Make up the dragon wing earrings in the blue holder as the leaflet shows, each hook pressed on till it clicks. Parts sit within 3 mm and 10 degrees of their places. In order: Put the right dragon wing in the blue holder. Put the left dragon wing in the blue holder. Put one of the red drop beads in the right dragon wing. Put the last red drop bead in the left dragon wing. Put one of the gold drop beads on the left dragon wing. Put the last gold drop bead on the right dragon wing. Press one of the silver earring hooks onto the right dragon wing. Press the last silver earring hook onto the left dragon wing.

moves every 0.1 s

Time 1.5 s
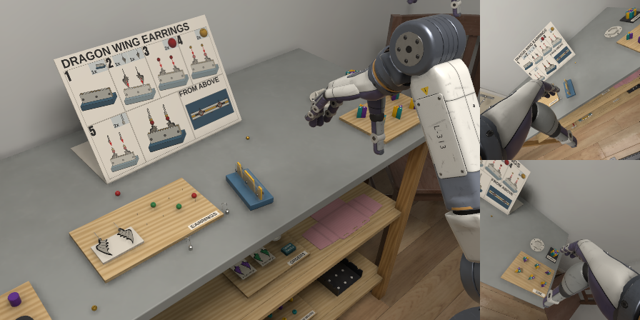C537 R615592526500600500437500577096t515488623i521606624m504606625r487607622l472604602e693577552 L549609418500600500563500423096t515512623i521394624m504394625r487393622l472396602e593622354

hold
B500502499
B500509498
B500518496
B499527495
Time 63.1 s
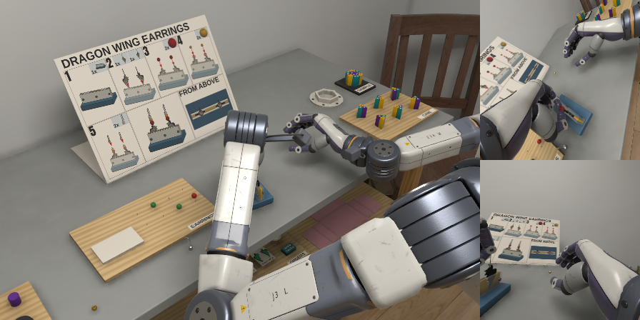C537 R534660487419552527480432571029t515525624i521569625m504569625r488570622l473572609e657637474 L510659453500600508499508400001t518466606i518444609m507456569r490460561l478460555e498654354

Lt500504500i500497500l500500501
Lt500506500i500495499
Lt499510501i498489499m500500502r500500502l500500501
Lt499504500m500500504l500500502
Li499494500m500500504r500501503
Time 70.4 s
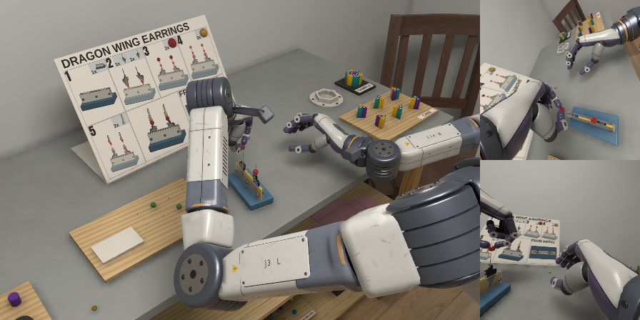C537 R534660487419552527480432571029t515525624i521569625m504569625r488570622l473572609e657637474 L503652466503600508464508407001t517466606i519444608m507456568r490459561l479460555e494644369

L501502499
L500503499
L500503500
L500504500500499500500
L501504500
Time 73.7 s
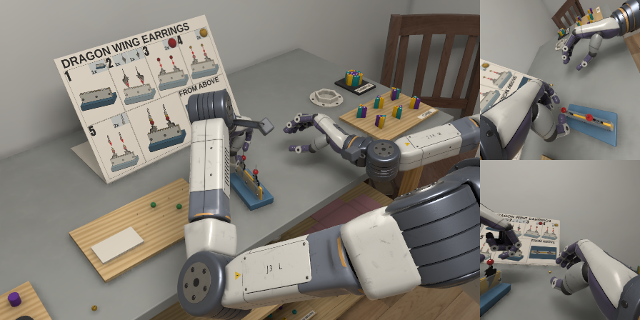C537 R534660487419552527480432571029t515525624i521569625m504569625r488570622l473572609e657637474 L503658466503600508465508407013t518473606i517433608m507456573r490459564l478461559e495647367

L499489497r500500502
L495484494
L490486487
L483494477
L476501467
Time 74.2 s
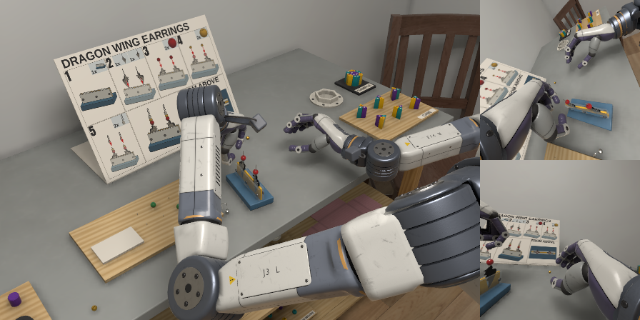C537 R534660487419552527480432571029t515525624i521569625m504569625r488570622l473572609e657637474 L499653460503600508465508407013t518473606i517433608m507457574r490459566l478461559e492644363

L469505460m499500501
L466507457
L465507456
L467507457
L468509459
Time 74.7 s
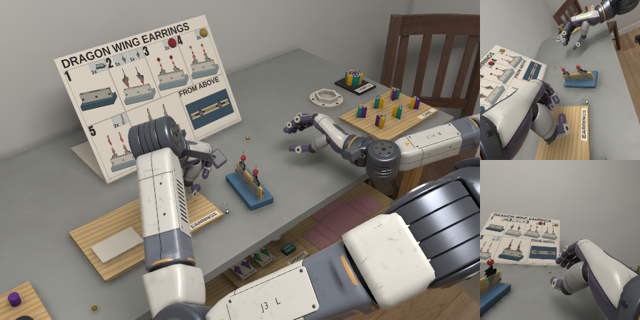C537 R534660487419552527480432571029t515525624i521569625m504569625r488570622l473572609e657637474 L482656438503600508465508407013t518473606i517433608m506457574r490459566l478461559e488642340

L469511461
L469511460499500500500
L469511459e503494469
L468510459
L467510458
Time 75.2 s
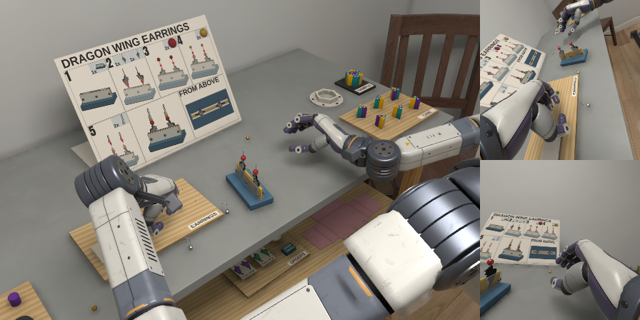C537 R534660487419552527480432571029t515525624i521569625m504569625r488570622l473572609e657638474 L466661417503600508465508407013t518473606i517433608m506457574r490459566l478461559e489638322

L466509457
L465508456
L467507457
L469508458
L469509459
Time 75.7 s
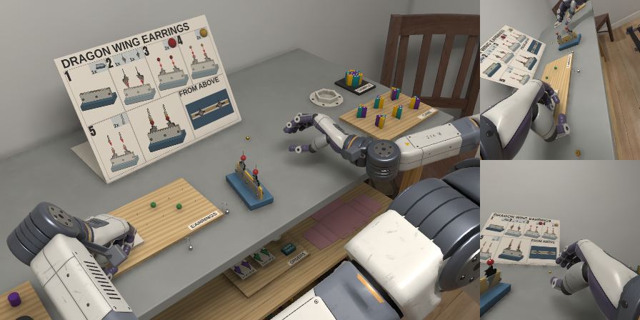C537 R534660487419552527480432571029t515525624i521569625m504569625r488570622l473572609e657637474 L447666392503600508465508407013t518473606i517433608m506457574r490459566l478461559e491635312

L471510462
L475511469
L481510478
L490509488
L496508496
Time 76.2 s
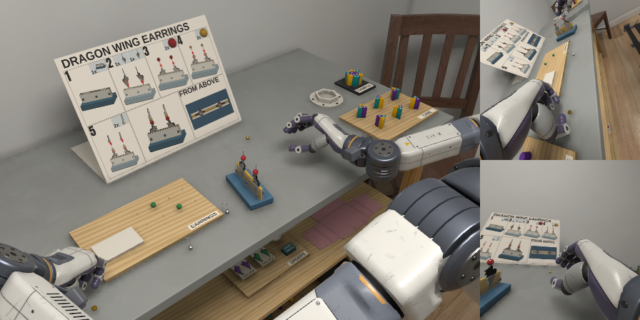C537 R534660487419552527480432571029t515525624i521569625m504569625r488570622l473572609e657638474 L437671379503600508465508407013t518473606i517433608m506457574r490459566l478461559e491633310

L499505499
hold
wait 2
L502502500t500495500i500505500
L503505500
L503510500i501505500
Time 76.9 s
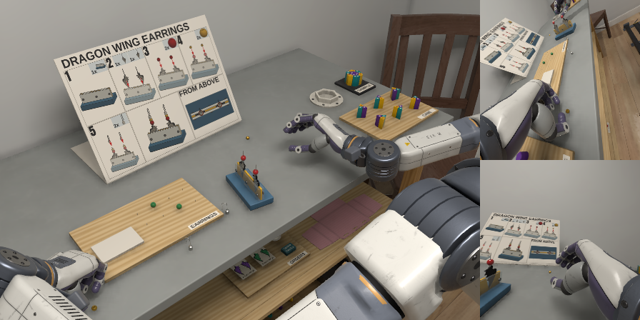C537 R534660487419552527480432571029t515525624i521569625m504569625r488570622l473572609e657638474 L438673379503600507465508407008t518469606i518436608m506457574r490459566l478461559e492634310

L503513500i501506500
L503513500t500499500
L501509500t500498500i500506500
Lt500497500i500506500
Lt500497500i501506500
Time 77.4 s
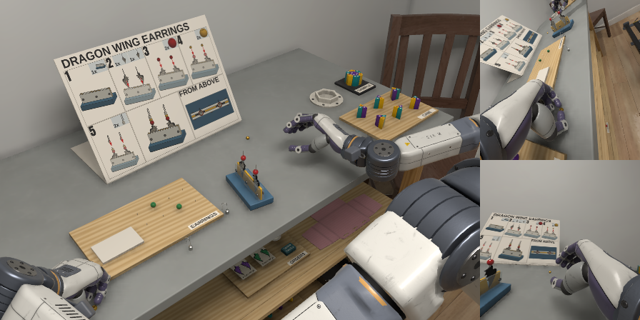C537 R534660487419552527480432571029t515525624i521569625m504569625r488570622l473572609e657638474 L439678379503600507465508407001t517466607i518444609m506457574r490459566l478461559e493636311

Lt500497500i501505499
Lt500500499i500502498m500499500
Lt500499498i500502497m500500498r500500498l501500498
Lt501497498i501503498m501500497r500500497
Lm500500497r500500497l501500497
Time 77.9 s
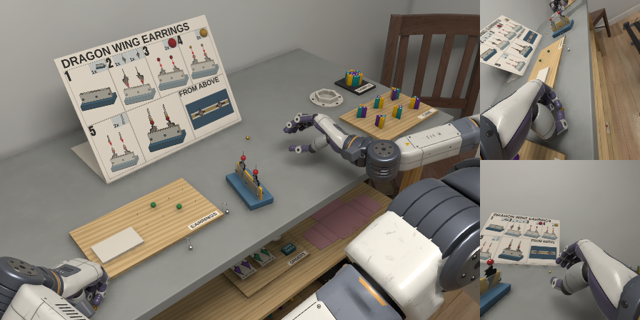C537 R534660487419552527480432571029t515525624i521569625m504569625r488570622l473572609e657638474 L439678379503600507465508407000t517465606i519446608m506457573r490460564l479461558e493636311

L501499500t500498499m500500497r500500497l500499498
Li500503499m500500497r500499498
L500497500l500499499
L500496500
L502494501
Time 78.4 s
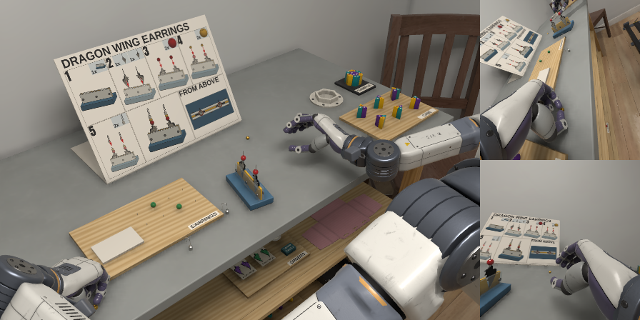C537 R534660487419552527480432571029t515525624i521569625m504569625r488570622l473572609e657638474 L439677379503600507465508407000t517465606i519446608m506457569r490459561l479460555e493636310

L503493503
L505490507
L508488512
L516488521
L524488531
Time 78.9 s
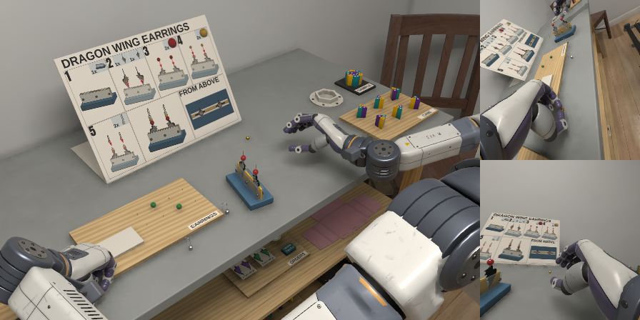C537 R534660487419552527480432571029t515525624i521569625m504569625r488570622l473572609e657638474 L443672384503600507465507407000t517465606i519446608m506457569r490459561l479460555e493636310

L531488538
L534488541
L534488542e496501511
L532488542
L532488543
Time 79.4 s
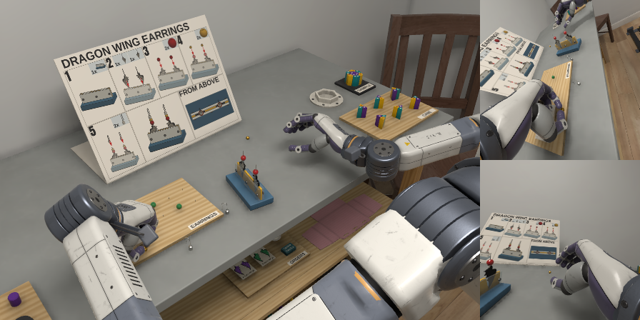C537 R534660487419552527480432571029t515525624i521569625m504569625r488570622l473572609e657637474 L460665406503600507465507407000t517465606i519446608m506457569r490459561l479460555e491637315

L533488544
L534488543
L534488541
L533488542t501497499r500500499
L531488543
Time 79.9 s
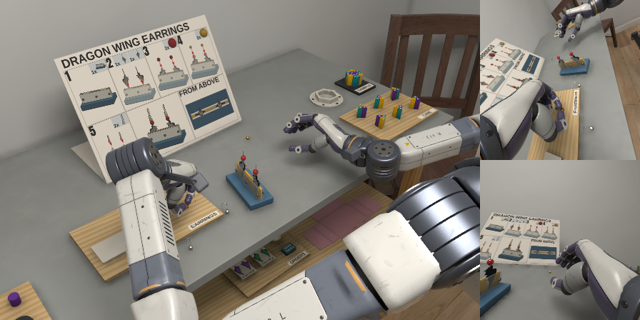C537 R534660487419552527480432571029t515525624i521569625m504569625r488570622l473572609e657637474 L477659428503600507465507407000t517465606i519446608m506457569r490459561l479460555e488640331

L531489545
L531490545
L532489543
L532489542
L530489539
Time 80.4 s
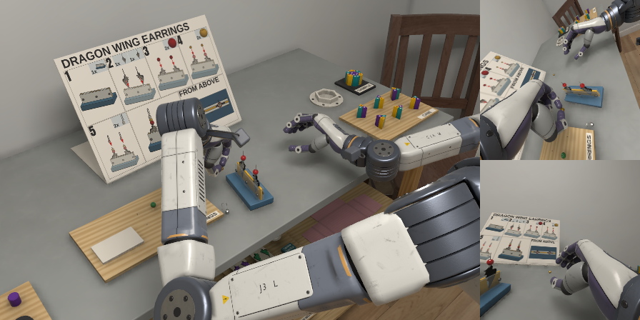C537 R534660487419552527480432571029t515525624i521569625m504569625r488570622l473572609e657637474 L494653451503600507465507407000t518465607i519446608m506457569r490459561l479460555e489643354

L526491537
L520494529
L515498522
L509502512
L504506505
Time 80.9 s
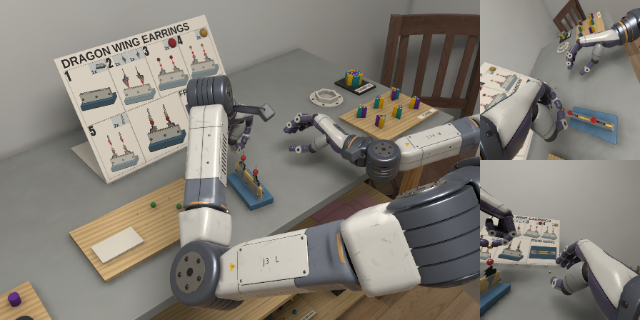C537 R534660487419552527480432571029t515525624i521569625m504569625r488570622l473572609e657637474 L503651466503600507465507407000t518465607i519446608m506457569r490459561l479460555e492643368

hold
L500502500
hold
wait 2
L499501500
L499502500
